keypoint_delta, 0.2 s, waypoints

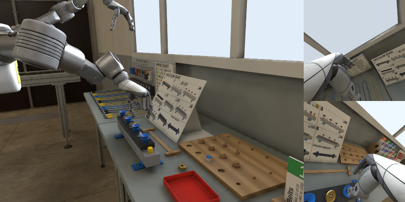R -58 271 872, 1 100 0, 96 -1 -28, 26, tips 14 21 134, 16 80 136, 7 47 80, -11 43 71. L -159 -91 1338, 0 100 0, -84 0 -54, 104, tips 9 10 133, 25 -112 135, 6 -113 135, -11 -113 131. Camera 415, -1 24 97, 100 5 0

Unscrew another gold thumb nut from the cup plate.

R486502518500499502497500494t500500500i500500500m500500500r500501499 L500500500
